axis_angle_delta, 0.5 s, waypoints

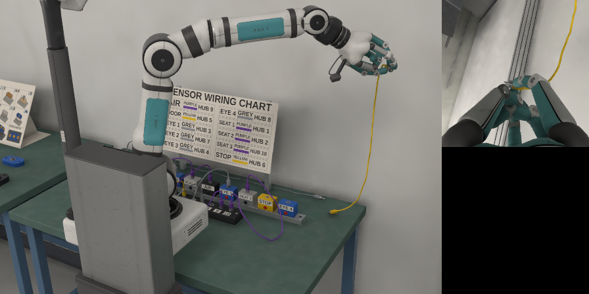R 465 -516 602, 50 -66 -55, 83 19 53, 24, tips 0 23 110, 8 -4 143, -16 -18 81, -10 8 145, -23 -8 148. Base. Camera -1036 -912 1034, 77 49 -40, 52 -85 -3

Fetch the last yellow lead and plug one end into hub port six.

position: -11.2 7.5 1.4; rotation: 0.79 0.54 -0.31 16.5; gripper: 0.9; thumb: 0.0 0.4 -1.0; index: -1.1 0.7 -0.9; middle: 0.3 0.2 1.2; ring: 0.8 -0.6 -0.6; little: 0.0 0.0 0.0
base: 0.0 0.0 0.0
